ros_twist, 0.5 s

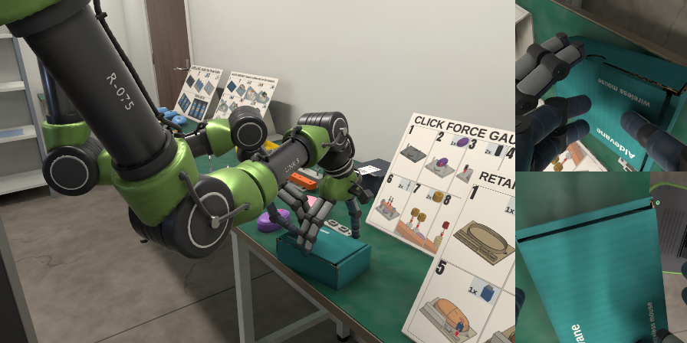R 530 47 71, -18 -5 -98, -95 -25 18, 126, tips 0 -74 145, 12 74 146, -12 75 145. L 479 93 90, 47 -48 -74, -28 72 -64, 25, tips 0 25 146, 12 -17 147, -12 -17 147. Base. Camera 154 -615 505, 30 89 -35, 94 -33 -5

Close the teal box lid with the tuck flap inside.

right_twist: {linear: {x: 0.000, y: -0.001, z: -0.001}, angular: {x: 0.00, y: 0.00, z: 0.00}}
right_gripper: {position: 0.126}
right_thumb: {thumb_x: 0.000, thumb_y: -0.002, thumb_z: -0.001}
right_index: {index_x: 0.000, index_y: 0.002, index_z: -0.002}
right_middle: {middle_x: 0.000, middle_y: 0.000, middle_z: 0.000}
left_twist: {linear: {x: -0.002, y: -0.001, z: -0.014}, angular: {x: 0.00, y: 0.00, z: 0.00}}
left_gripper: {position: 0.020}
left_thumb: {thumb_x: 0.000, thumb_y: -0.011, thumb_z: 0.000}
left_index: {index_x: 0.000, index_y: 0.000, index_z: 0.000}
left_middle: {middle_x: 0.000, middle_y: 0.000, middle_z: 0.000}
cmd_vel: {linear: {x: 0.000, y: 0.000}, angular: {z: 0.000}}
